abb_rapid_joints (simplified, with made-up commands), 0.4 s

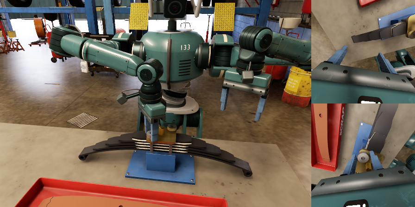R joints 110 19 -106 103 -74 77 -43, 410 -29 165, 0 0 -100, -85 -53 0, 40. L joints 104 59 -83 118 -74 103 -149, 378 237 253, 0 0 -100, -50 -87 0, 90. Torso joints 405. Base. Camera 934 64 540, -88 -13 -45, -15 99 0
T_ROB_R: MoveAbsJ [109.7,19.3,-106.3,102.7,-73.8,76.9,-43.2], v10, fine, tool0;
T_ROB_R: g_MoveTo 39.6;
T_ROB_L: MoveAbsJ [104.3,58.7,-82.8,117.9,-74.2,103.3,-148.6], v10, fine, tool0;
T_ROB_L: g_MoveTo 90.3;
Set_torso [404.8];
Set_base [0.0,0.0,0.0];

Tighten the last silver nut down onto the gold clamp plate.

T_ROB_R: MoveAbsJ [105.9,20.2,-102.3,102.6,-76.7,80.2,-94.8], v40, fine, tool0;
Set_base [-0.1,-0.2,0.0];
